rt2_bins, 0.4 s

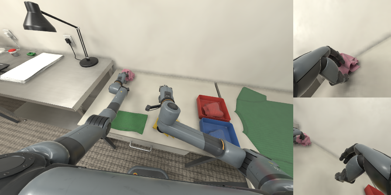R 534 -39 963, 51 9 -86, 86 -10 50, 41, tips 16 18 124, 26 76 125, 6 76 125, -13 41 67. L 817 265 834, 67 -7 -74, -74 -2 -67, 33, tips 17 -23 123, 26 -73 124, 6 -73 124, -13 -40 67. Base. Head 6 50. Camera 127 8 1422, 64 7 -77, 10 -99 0

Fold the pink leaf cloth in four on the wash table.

0 128 128 128 128 128 128 144 128 128 128 128 128 128 128 128 128 128 128 128 133 129 123 128 127 128 200 128 123 128 127 133 128 128 133 128 128 128 127 128 128 128 128 128
